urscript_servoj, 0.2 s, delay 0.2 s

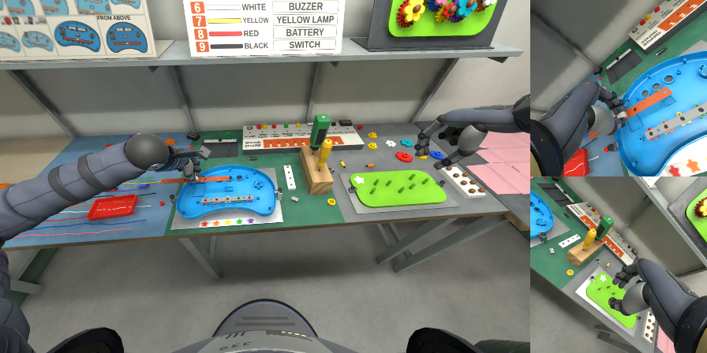R joints 93 91 -65 124 93 -78 21, 420 -360 267, 0 0 -100, 97 24 0, 26, tips 15 26 125, 24 67 125, 6 67 126, -10 40 66, -21 39 59. L joints 63 58 -65 125 46 -85 66, 506 223 102, 0 0 -100, -100 -8 0, 9, tips 15 -34 125, 24 -58 126, 6 -59 126, -10 -42 58, -22 -41 53. Torso joints 606. Base. Head 0 49. Camera 128 0 535, 66 0 -75, 0 -100 0
servoj([1.6202, 1.5819, -1.1302, 2.1663, 1.6204, -1.3695, 0.3723]) # right
rq_move(187) # right
set_thumb([0.015, 0.026, 0.125]) # right
set_index([0.024, 0.067, 0.125]) # right
set_middle([0.006, 0.067, 0.126]) # right
set_ring([-0.010, 0.040, 0.066]) # right
set_little([-0.021, 0.039, 0.059]) # right
servoj([1.1080, 1.0077, -1.1321, 2.1803, 0.7977, -1.4790, 1.1597]) # left
rq_move(232) # left
set_thumb([0.015, -0.034, 0.125]) # left
set_index([0.024, -0.058, 0.126]) # left
set_middle([0.006, -0.059, 0.126]) # left
set_ring([-0.010, -0.042, 0.058]) # left
set_little([-0.022, -0.041, 0.053]) # left
set_torso([0.606])
set_base([0.000, 0.000, 0.0000])
set_head([0.0001, 0.8513])

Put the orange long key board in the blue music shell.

servoj([1.6201, 1.5825, -1.1303, 2.1680, 1.6202, -1.3687, 0.3734]) # right
rq_move(186) # right
set_thumb([0.015, 0.026, 0.124]) # right
servoj([1.1172, 0.7776, -1.2256, 2.2474, 0.6846, -1.6748, 1.3623]) # left
rq_move(255) # left
set_thumb([0.016, -0.043, 0.123]) # left
set_index([0.023, -0.052, 0.124]) # left
set_middle([0.006, -0.054, 0.124]) # left
set_little([-0.021, -0.041, 0.052]) # left
set_base([0.000, 0.000, -0.0003])
set_head([0.0017, 0.8483])
